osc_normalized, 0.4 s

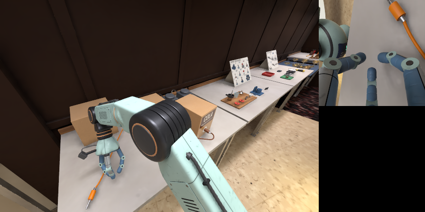R 372 245 64, -59 1 -81, 80 -12 -58, 26, tips 0 -21 147, 18 10 146, -18 10 147. Base. Camera 63 174 564, 76 -34 -55, -41 -91 0

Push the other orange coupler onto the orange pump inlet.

[0.113, 0.337, 0.020, 0.121, 0.151, -0.446, 0.64, 0.000, 0.000, 0.000, 0.000, 0.000, 0.000, 0.000, 0.000, 0.000, 0.000, 0.000, 0.000]
